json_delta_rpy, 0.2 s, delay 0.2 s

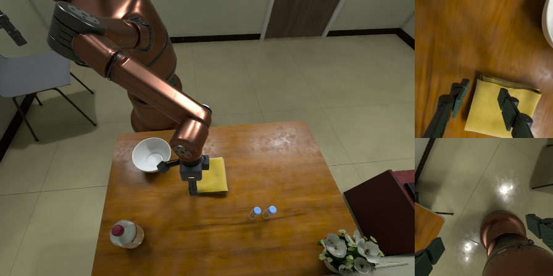R 504 81 391, 0 0 -100, 0 -100 0, 138. L 424 760 80, 3 3 -100, -75 -66 -4, 56. Camera 586 941 739, -43 -33 -84, -63 77 1

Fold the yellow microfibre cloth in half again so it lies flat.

{"left": {"position": {"x": -0.7, "y": -0.5, "z": 0.0}}}
